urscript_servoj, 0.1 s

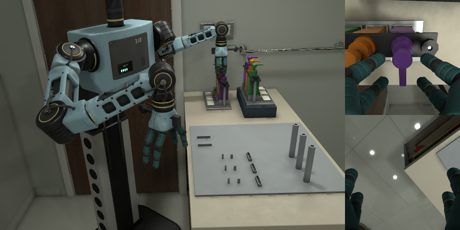R joints 55 45 -44 104 70 -114 -44, 471 -231 247, 0 0 -100, 0 100 0, 112, tips 19 -66 131, 19 66 131, -19 66 131, -19 -66 131. L joints -53 39 78 108 66 -109 92, 143 618 206, 0 0 -100, 60 -80 0, 43, tips 19 30 131, 19 -29 131, -19 -29 131, -19 29 131. Torso joints 788. Base. Camera 980 -804 720, -58 69 -43, 78 63 -4
servoj([0.9612, 0.7772, -0.7640, 1.8229, 1.2172, -1.9894, -0.7752]) # right
rq_move(0) # right
set_thumb([0.019, -0.066, 0.131]) # right
set_index([0.019, 0.066, 0.131]) # right
set_middle([-0.019, 0.066, 0.131]) # right
set_ring([-0.019, -0.066, 0.131]) # right
servoj([-0.9336, 0.6824, 1.3671, 1.8771, 1.1577, -1.9086, 1.6125]) # left
rq_move(157) # left
set_thumb([0.019, 0.030, 0.131]) # left
set_index([0.019, -0.029, 0.131]) # left
set_middle([-0.019, -0.029, 0.131]) # left
set_ring([-0.019, 0.029, 0.131]) # left
set_torso([0.788])
set_base([0.000, 0.000, 0.0000])

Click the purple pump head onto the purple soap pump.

servoj([-0.9344, 0.6889, 1.3808, 1.8766, 1.1637, -1.9219, 1.6130]) # left
rq_move(159) # left
set_thumb([0.019, 0.029, 0.131]) # left
set_middle([-0.019, -0.030, 0.131]) # left
set_base([0.000, 0.000, -0.0001])
